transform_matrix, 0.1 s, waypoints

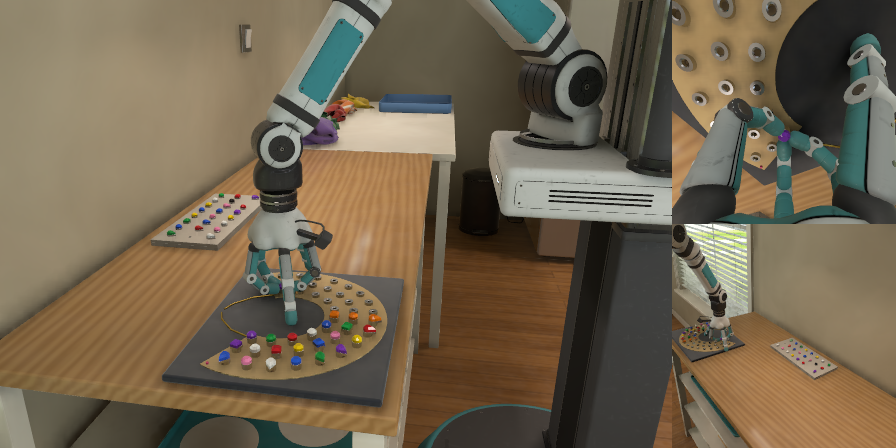R 512 262 15, 0 1 -100, 100 10 0, 11, tips 0 -13 132, 101 -33 139, 8 11 132, -8 11 132, -101 -33 138. Base. Camera 257 1076 444, 18 -92 -34, -98 -19 -1
matrix: -0.098 0.995 -0.002 0.512 0.995 0.098 0.010 0.262 0.010 -0.001 -1.000 0.015; gripper: 0.011; thumb: 0.000 -0.013 0.132; index: 0.101 -0.033 0.139; middle: 0.008 0.011 0.132; ring: -0.008 0.011 0.132; little: -0.101 -0.033 0.138
base: 0.000 0.000 0.000

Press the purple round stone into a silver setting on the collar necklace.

matrix: -0.111 0.994 0.003 0.512 0.994 0.111 0.007 0.262 0.006 0.004 -1.000 0.023; gripper: 0.008; thumb: 0.000 -0.012 0.131; index: 0.102 -0.033 0.138; middle: 0.007 0.009 0.131; ring: -0.007 0.011 0.131; little: -0.100 -0.033 0.139
